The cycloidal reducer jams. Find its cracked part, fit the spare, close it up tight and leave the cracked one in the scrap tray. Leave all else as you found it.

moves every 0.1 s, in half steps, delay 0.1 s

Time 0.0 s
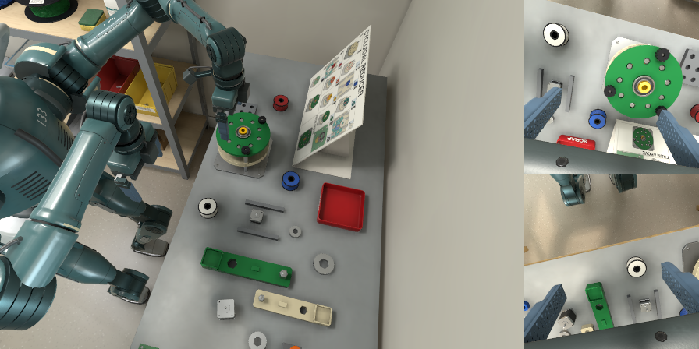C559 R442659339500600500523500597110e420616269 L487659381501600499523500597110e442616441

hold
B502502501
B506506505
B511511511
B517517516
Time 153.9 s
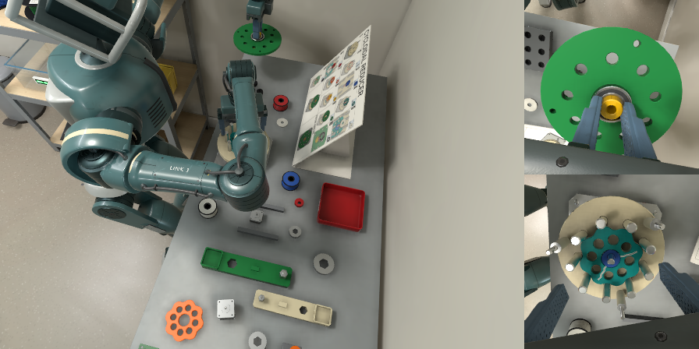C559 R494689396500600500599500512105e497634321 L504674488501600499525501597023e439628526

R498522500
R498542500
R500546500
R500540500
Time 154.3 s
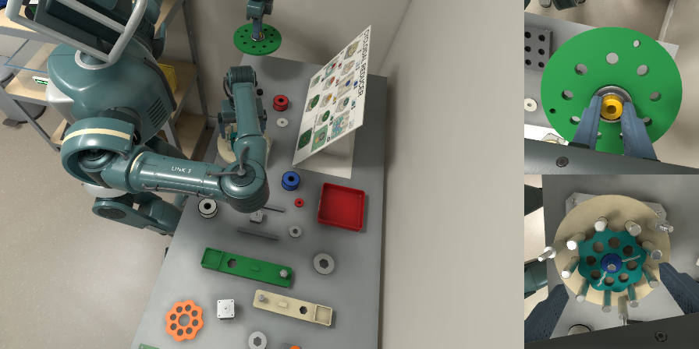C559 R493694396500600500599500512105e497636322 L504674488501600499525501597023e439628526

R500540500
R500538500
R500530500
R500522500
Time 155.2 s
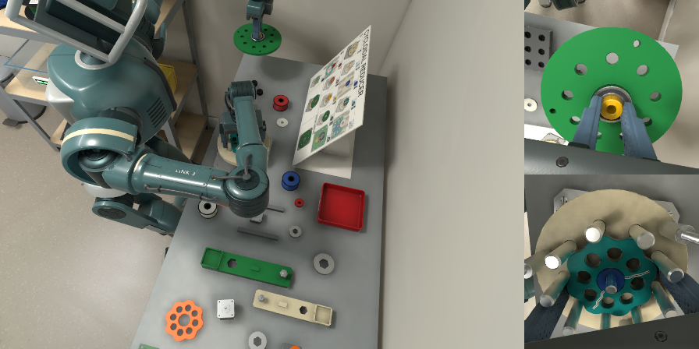C559 R493705396500600500599500512105e498643322 L504674488501600499526501597023e439628526

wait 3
R500500500500500500495
hold
hold
R500482500
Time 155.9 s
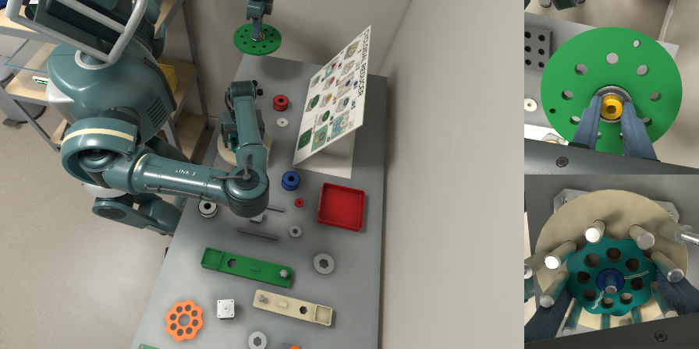C559 R493705396500600500599500512096e498643322 L504674488501600499525501597023e439628526

R500462500
R498454498
R498452498
R503444496500508500500
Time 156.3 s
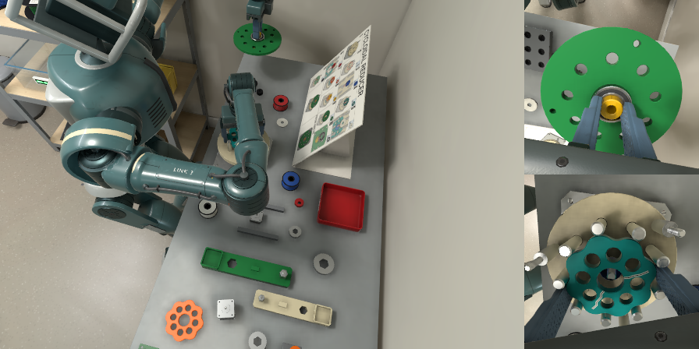C559 R493697396500600500599500512096e498639322 L504674488501600499525501597023e439628526

R508438489500518500500
R524456460500526500500
R541482427498532500500
R551496410500534500500e465496420
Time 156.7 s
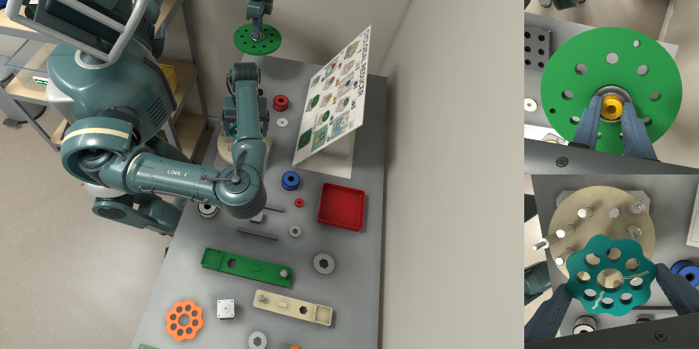C559 R497687390500600500600500496096e496634317 L504674488501600499525501597023e439628526

R557500408500534500500e462502423
R564502415500534500500
R571506420498534500500
R576516428498534500500
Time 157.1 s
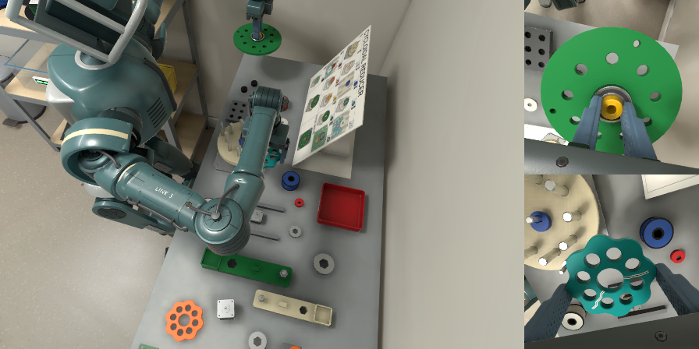C559 R511687370500600500595501470096e488635300 L504674488501600499526501597023e439628526

R582524437500534498500
R588526446500534498500
R595524454498534498500
R595526462498534500500
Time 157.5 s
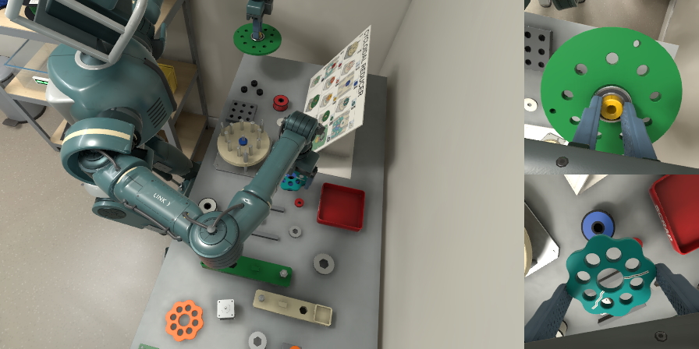C559 R529692357500600500584501446096e485639296 L504674488501600499525501597023e439628526

R598526469500534498500
R602524478500534498500
R603522484498534498500
R596522491498530498500
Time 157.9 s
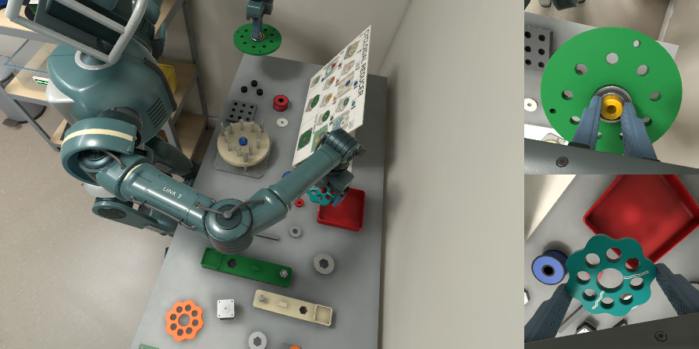C559 R551698350499600500567501426096e491642303 L504674488501600499525500597023e439628526

R591520494500528498500
R566514497500522498500
R530506502
hold
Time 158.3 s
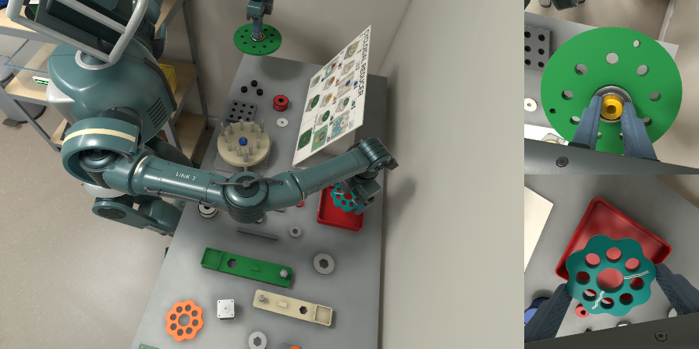C559 R568701348499600500552501415096e498645320 L504674488501600499526501597023e439628526

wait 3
R500498502
hold
R500498502
hold
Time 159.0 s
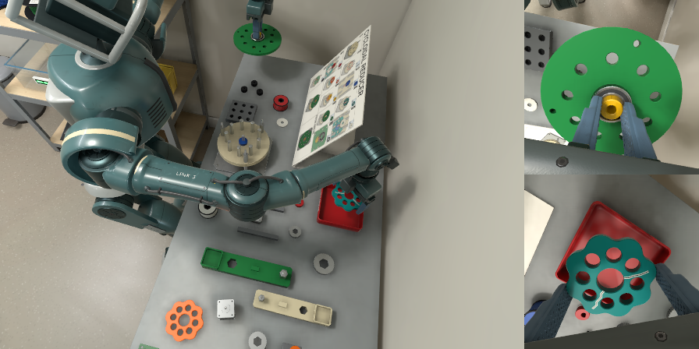C559 R568701348500600500552500415096e498645321 L504674488501600499525501597023e439628526

hold
hold
R500526500
R500554500
R498564500
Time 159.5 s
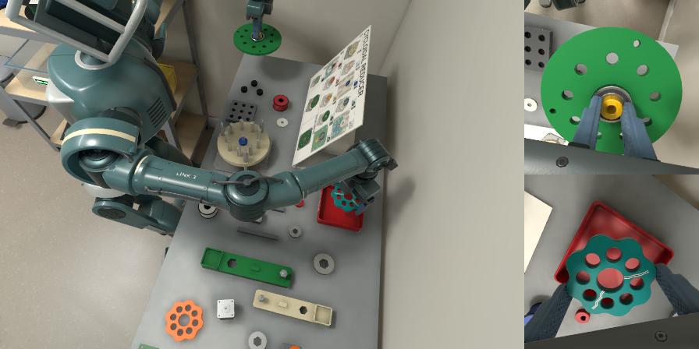C559 R568705348500600500552500415096e498646321 L504674488501600499525501597023e439628526

R498560500500502500500
R500552500
R500540500
R500526500
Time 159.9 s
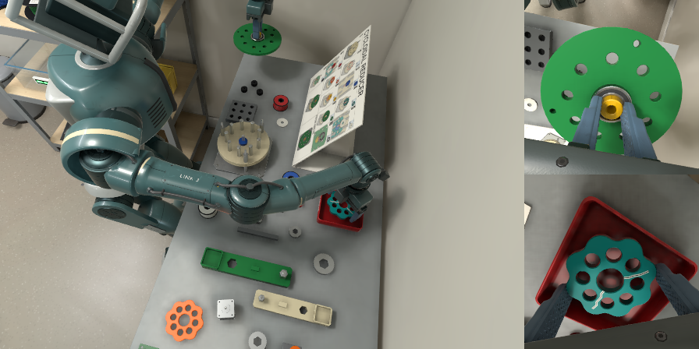C559 R568718348500600500551500414096e498653322 L504674488501600499525501597023e439628526

R500516500
hold
hold
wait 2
R500500500500500500510
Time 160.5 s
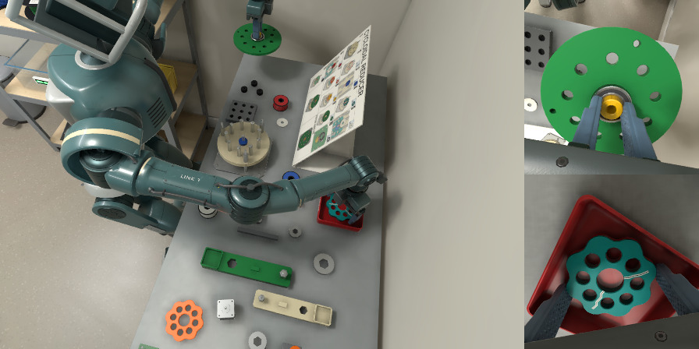C559 R568721348500600500551500414096e498655323 L504674488501600499525501597023e439628526

R500498500500500500506
hold
hold
hold
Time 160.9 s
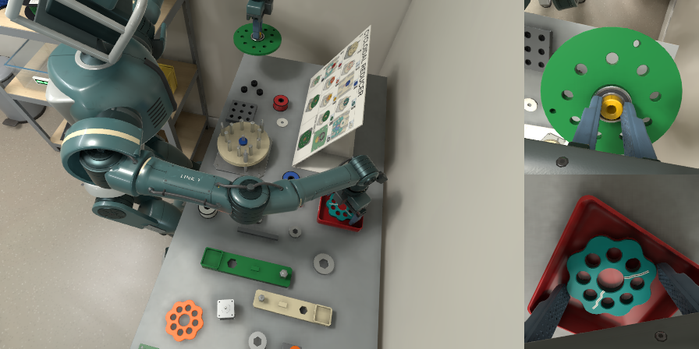C559 R568721348500600500551500414102e498655323 L504674488501600499526501597023e439628526

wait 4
R498500498
hold
hold
hold
R500466500500494500500
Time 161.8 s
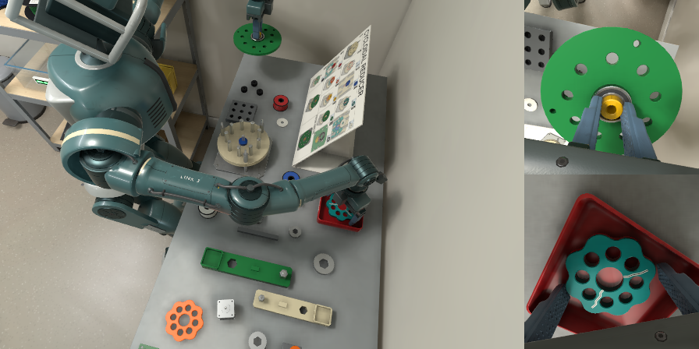C559 R568721348500600500551500414102e498655323 L504674488501600499526501597023e439628526

R498432498500490500508
R492418490500486500500
R479424482500482500500e486454458
R458450463500478500500
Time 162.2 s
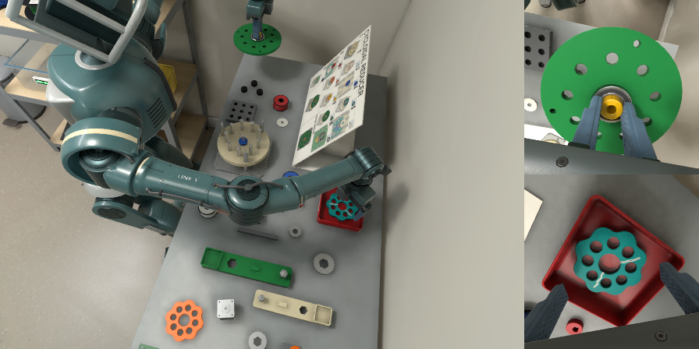C559 R567709347500600500557500418110e498649319 L504674488501600499525501597023e439628526

R438476445500478500500
R424492432500478500500
R420498429502480502500
R421502427502480502500
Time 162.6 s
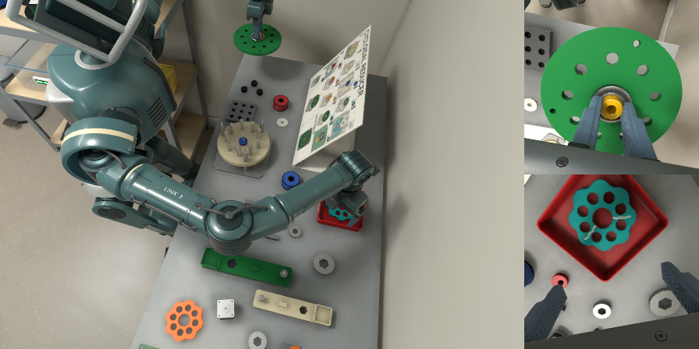C559 R555701336501600499570499429110e489643300 L504674488501600499526501597023e439628526

R423502425500478502500
R426500422500478502500
R429500418500478502500
R432500415500480500500
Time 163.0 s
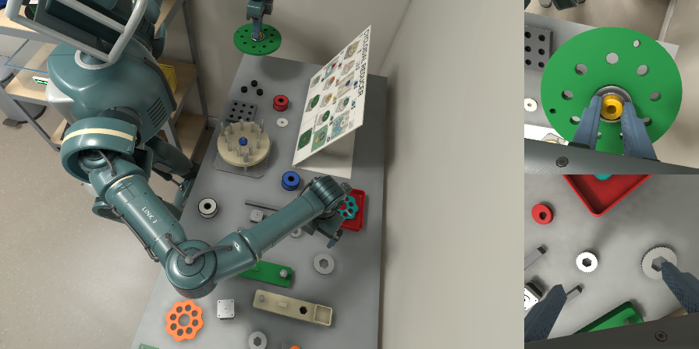C559 R538701320500600500581499441110e473644282 L504674488501600499525501597023e439628526

R433500415500480500500
R436500414500478502500
R440500412500478502500
R445500409500480502500
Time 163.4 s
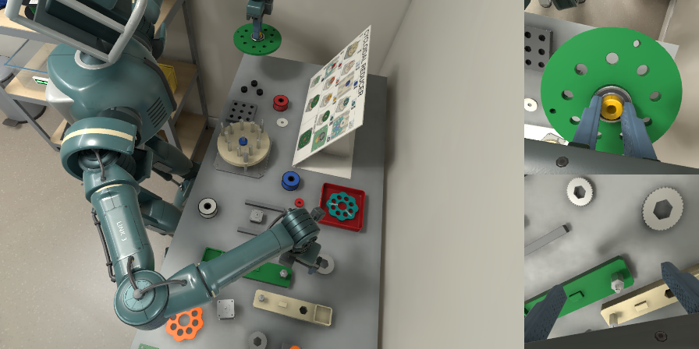C559 R523701301501600500590499455110e454645270 L504674488501600499525501597023e439628526

R447500408500480502500
R452500407500480500500
R454500403500478500500
R457500401500478502500
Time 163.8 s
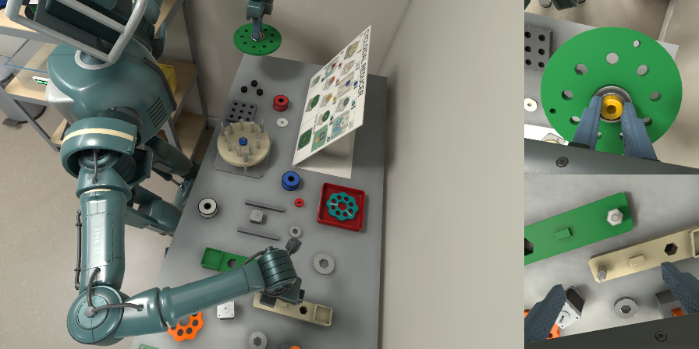C559 R511701281501600500595499470110e437647265 L504674488501600499525501597023e439628526

R459500402500480502500
R463500403500480500500e462508496
R465500399500478500500e472508498
R470500398500478500500e485504501
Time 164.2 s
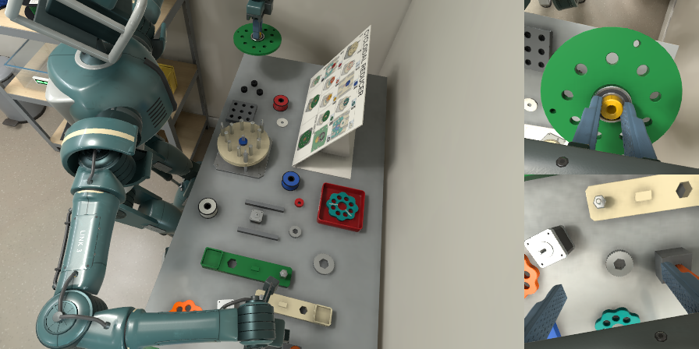C559 R501701259500600500599500486110e427648264 L504674488501600499525501597023e439629526

R474500397498478500500e496500501
R476500395498478500500e506498499
R477506402500478500500e516498501 L500498500
R482532427500478500500e516498501
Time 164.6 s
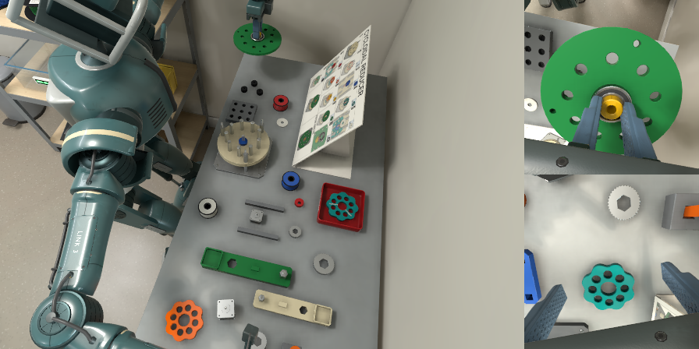C559 R495701236500600500600500503110e425648264 L504673488501600499526501597023e439629526

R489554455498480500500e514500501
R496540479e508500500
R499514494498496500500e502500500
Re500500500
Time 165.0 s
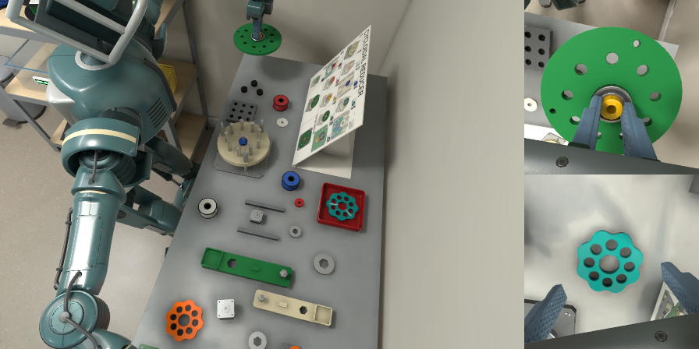C559 R492709225500600500599500516110e428648264 L504673488501600499525501597023e439629526

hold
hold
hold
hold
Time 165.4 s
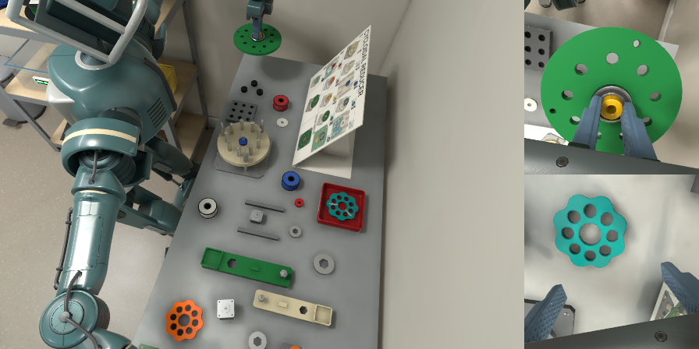C559 R492709224500600500599500517110e428648264 L504674488501600499526501597023e439629526

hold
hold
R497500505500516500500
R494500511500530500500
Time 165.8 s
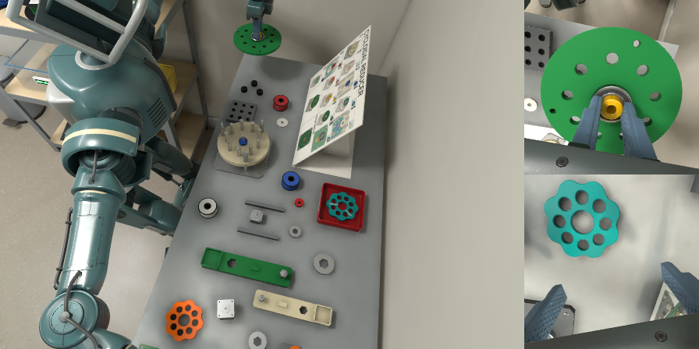C559 R492709224500600500599500517110e428648264 L504674488501600499525501597023e439629526

R491500513500536500500
R493500513500536500500
R494500511500536500500
R492500511500534500500e488508500 Le500498500
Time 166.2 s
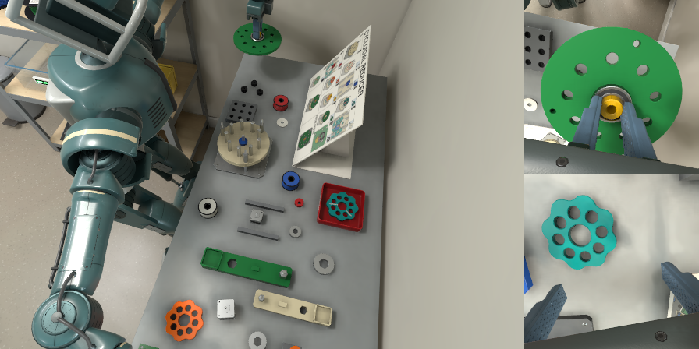C559 R491709227500600499600500491110e425648264 L504674488501600499525501597023e439629526

R491500513502534500500
R493500513502536500500
R491502513500536500500
R492500511500534500500
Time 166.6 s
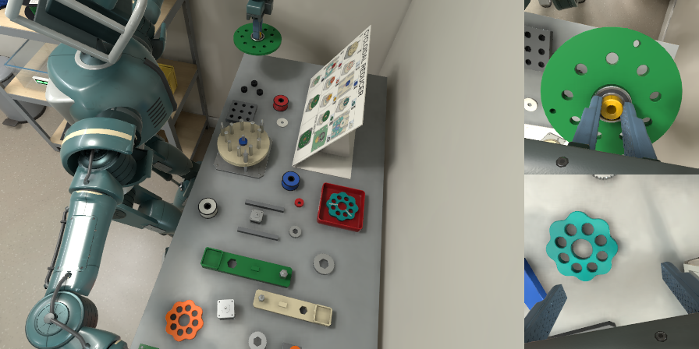C559 R489709230500600500593500465110e422649264 L504673488501600499526501597023e439628526

R492500511500534500500
R491500513500534500500
R491500513500536500500
R494500511500536500500
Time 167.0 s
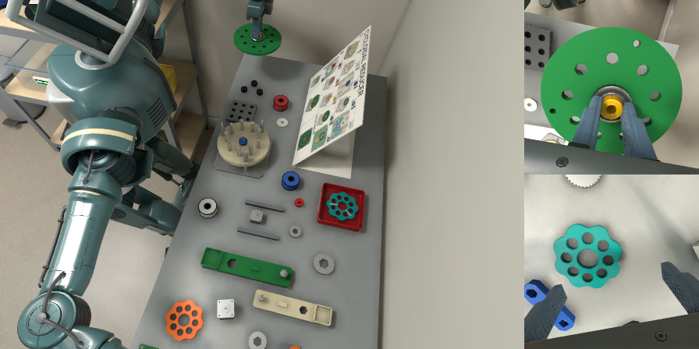C559 R487709232500600500581500441110e419649264 L504674488501600499526501597023e439628526

R494500511500534500500
R491502513500534500500
R491502513500534500500
R492500511502534500500e487508504
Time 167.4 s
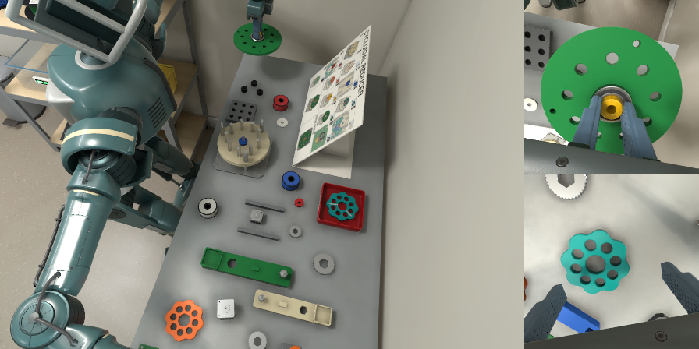C559 R486709235500600499562500421110e416649264 L504674488501600499525501597023e439628526

R492500511502536500500
R492500511500536500500
R491500513500534500500
R494500511500532500500
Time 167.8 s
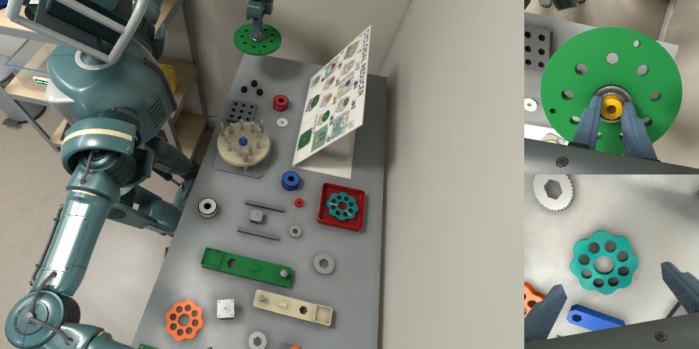C559 R484709238500600500538500407110e414650264 L504674488501600499525501597023e439628526

R497500505500520500500
hold
R500500500
hold
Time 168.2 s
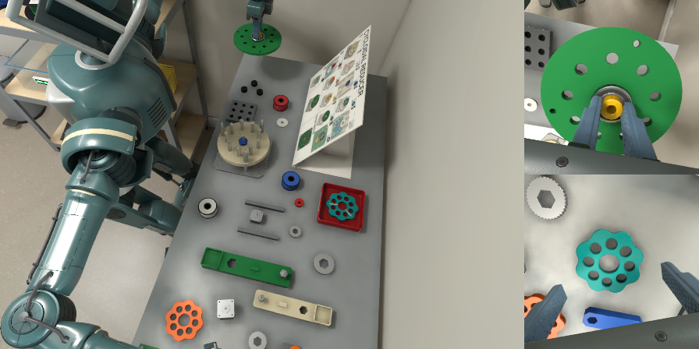C559 R483709239500600500523500403110e413650264 L504674488501600499525501597023e439628526

R500504500
R500522502
R497540504
R497546504
R500542502
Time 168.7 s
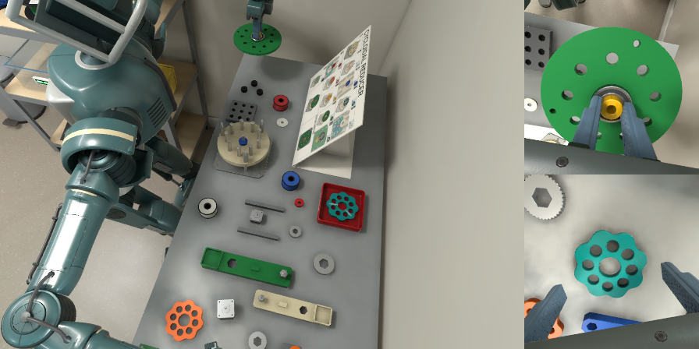C559 R483714240500600500523500403110e413649264 L504674488501600499526501597023e439628526

R500532500
R500522500
R500512500
hold
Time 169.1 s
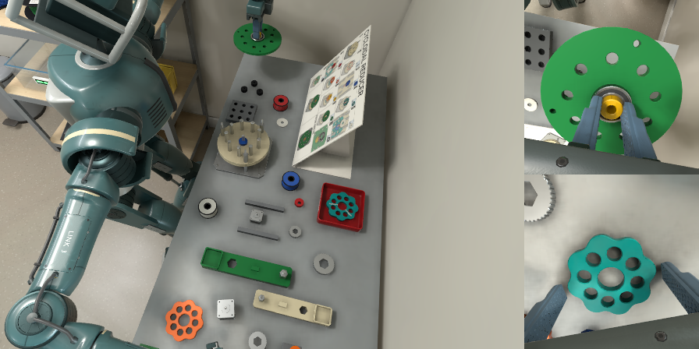C559 R483721240500600500523500403110e414649264 L504674488501600499526501597023e439628526

hold
R498500500500500500482
hold
hold
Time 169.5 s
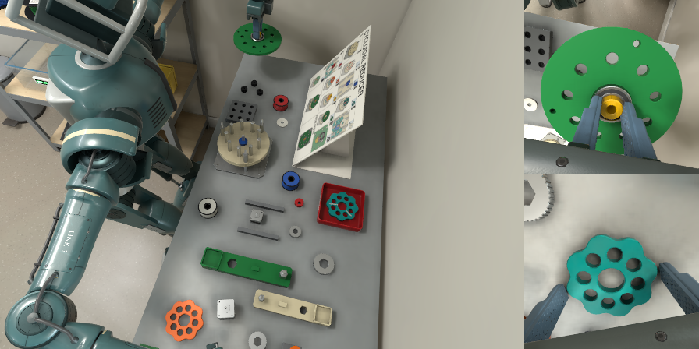C559 R482722240500600500523500403102e414649264 L504674488501600499525501597023e439628526

hold
hold
hold
R500464498500496500495e491510502
R502430500500488500500e487508502
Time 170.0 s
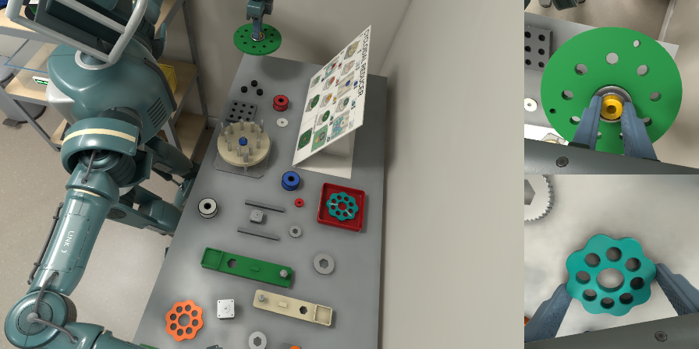C559 R482721240500600500524500403096e414649264 L504674488501600499525501597023e439628526

R502414511500482500500
R501418527500476500500
R501438553500474500500
R504464580502474502500
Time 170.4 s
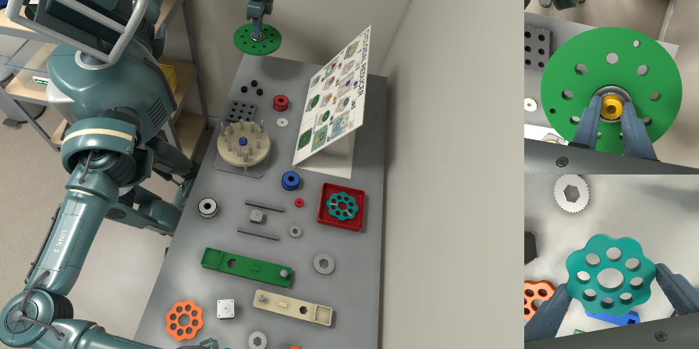C559 R483703244501600499538499408096e411650265 L504674488501600499525501597023e439628526

R507480599502474502500e496504501
R507486607502474500500e500506500
R506488611502474500500e504504499
R506488611502474500500
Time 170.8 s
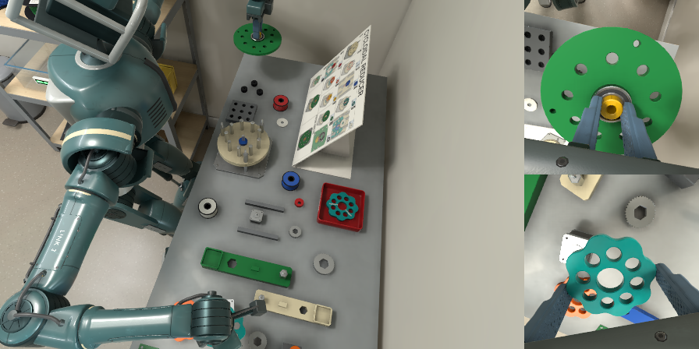C559 R484698266500600500556500417096e410650265 L504674488501600499526501597023e439628526

R508488610500474500500
R508488610502474500500
R506488611502474500500
R506488609502474500500
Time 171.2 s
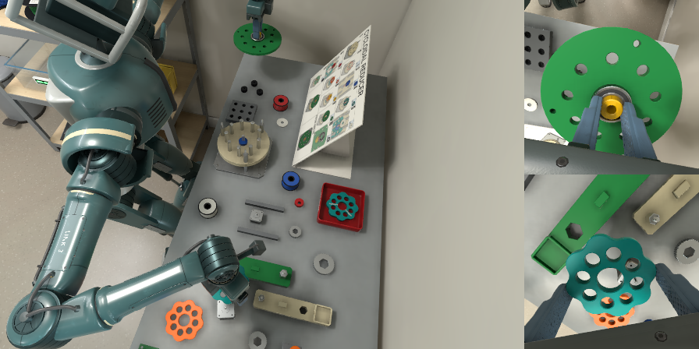C559 R486695290500600499571499430096e415649264 L504674488501600499525501597023e439628526

R506488609502474500500
R508488610502474500500
R507488607500476500500
R506488609500474500500
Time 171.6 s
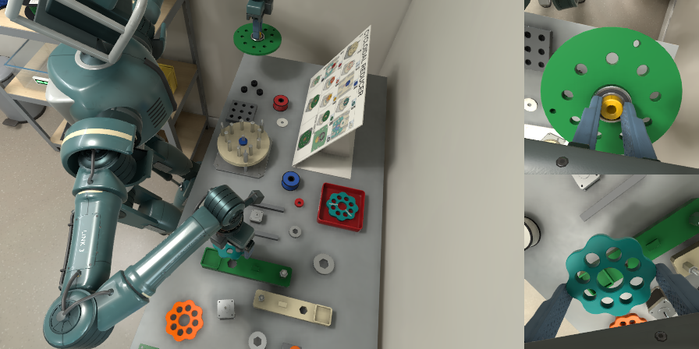C559 R488693315500600499584500446096e431647264 L504674488501600499525500597023e439628526

R507488607502474500500e604480529
R507488607502474500500e608476540
R506486609502474500500e610472553
R506486609502474500500
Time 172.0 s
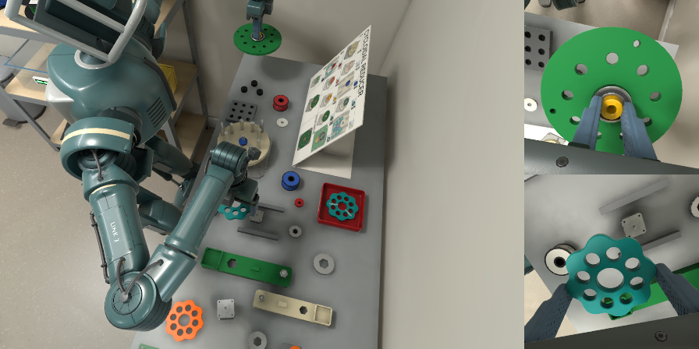C559 R489690339500600499593500464096e455643270 L504674488501600499525500597023e439628526

R509486608500474500500
R507488607502474500500
R506492609502474498500
R506494609502476498500
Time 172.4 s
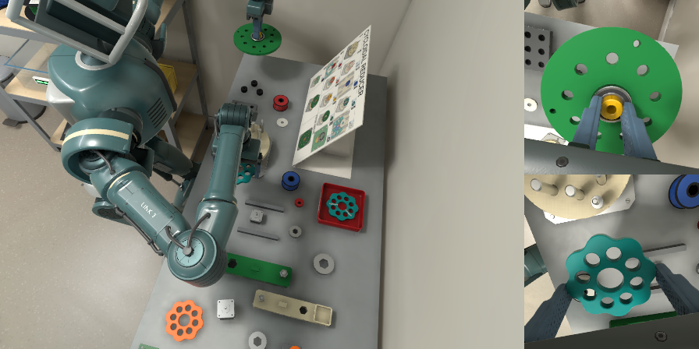C559 R491687363500600500599500483096e478638287 L504674488501600499526500597023e439629526

R508496610502474500500e565482601
R509500606500474500500
R507508599500474498500
R505516585502476498500
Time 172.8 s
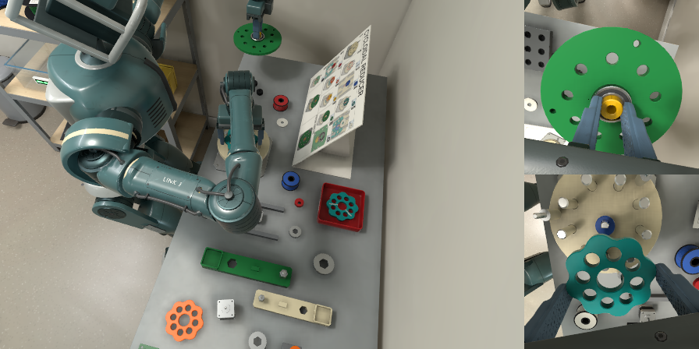C559 R493687387500600499600500503096e493634310 L504674488501600499525500597023e439628526

R504510550502486500500
R503504515
hold
hold
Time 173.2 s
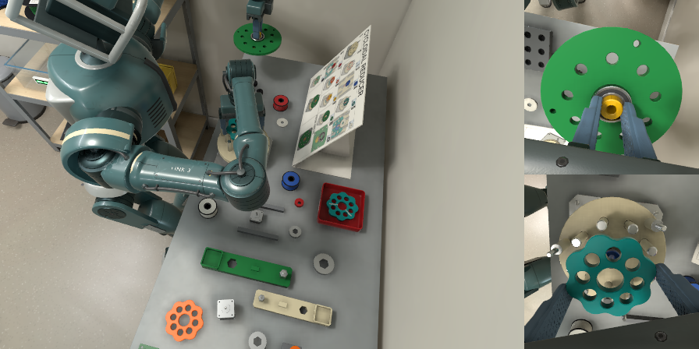C559 R493689397500600500599500512096e497635322 L504674488501600499526501597023e439628526

hold
hold
R500518498
R500536498500498500500
R500534498
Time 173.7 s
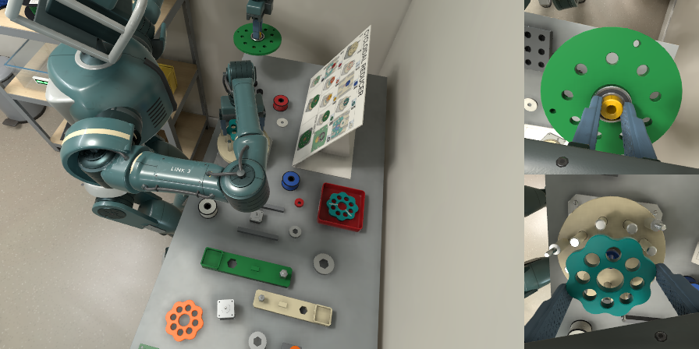C559 R493691396500600500599500511096e497636322 L504673488501600499526501597023e439628526

R500526498
R500522500
R500522500
R500524500
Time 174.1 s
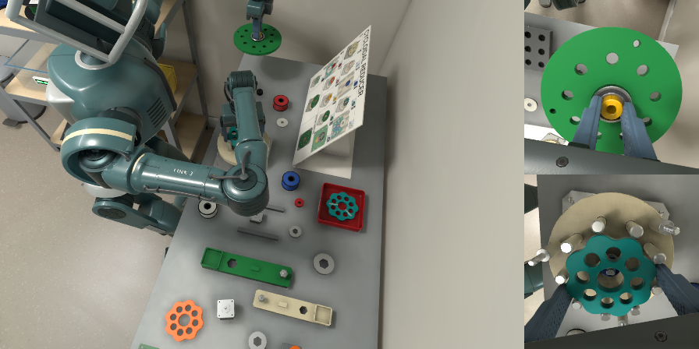C559 R494697396500600500599500512096e498640321 L504674488501600499525501597023e439628526

R500524500
R500522500
R500522500
R498518500
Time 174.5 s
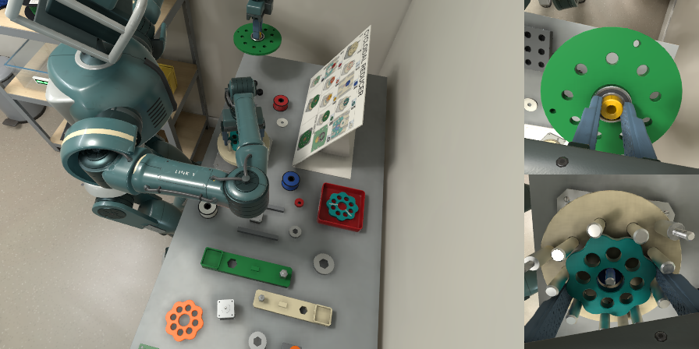C559 R494703396500600500599500512096e498643322 L504674488501600499525501597023e439628526

R498512500
R500506500
hold
hold
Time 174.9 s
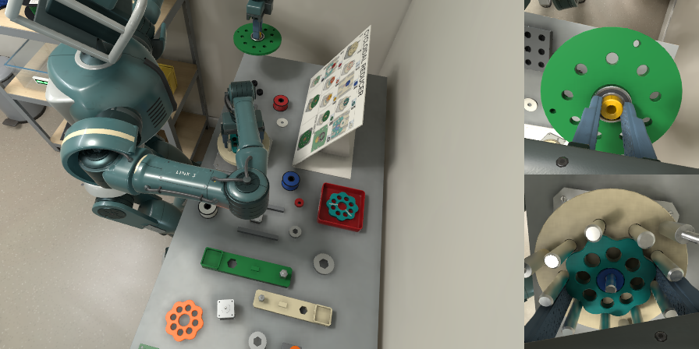C559 R494705396500600500599500512096e498644322 L504673488501600499526501597023e439628526

R500502500500500500510
R500500500
hold
hold
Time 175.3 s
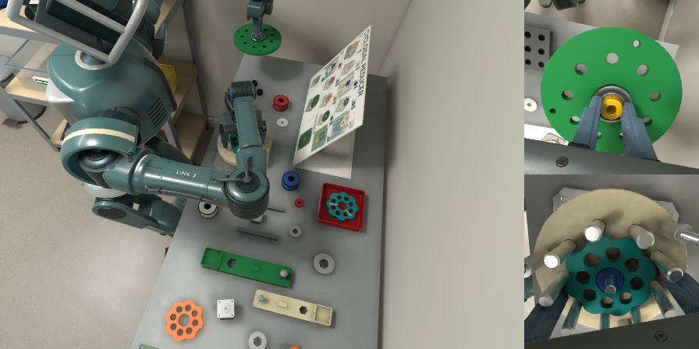C559 R494705396500600500599500512106e498644322 L504674488501600499526501597023e439628526

hold
R500478500
R500454500
R500444498
R502446500500498500460
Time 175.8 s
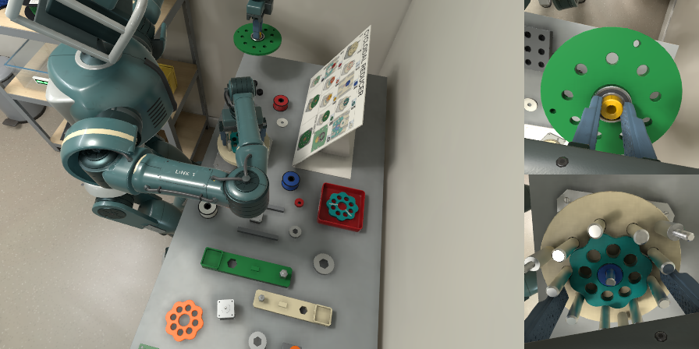C559 R494700396500600500599500512106e498642322 L504674488501600499525501597023e439628526

R514444513500488500460
R529446530500476500460
R549466553500472502463
R565490570500470500500
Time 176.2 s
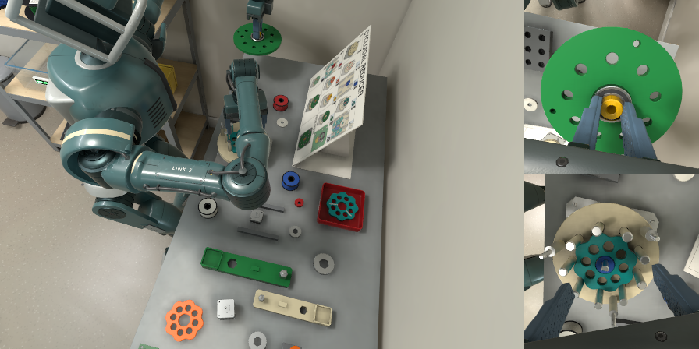C559 R497688399500600500598500522086e498636324 L504673488501600499525501597023e439628526

R572502580500470500500
R572508578500470500500
R567524573500470498500
R564542568500470498500
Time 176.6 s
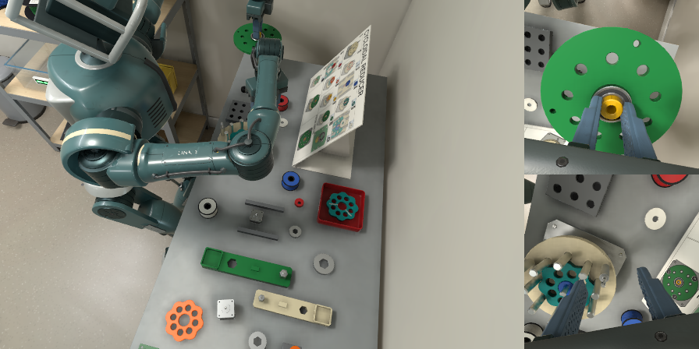C559 R512687416499600500590501543058e500637342 L504674488501600499525500597023e439628526

R559560563502470498500
R552574555502468498500
R534588535500468498500
R516592520500472498500
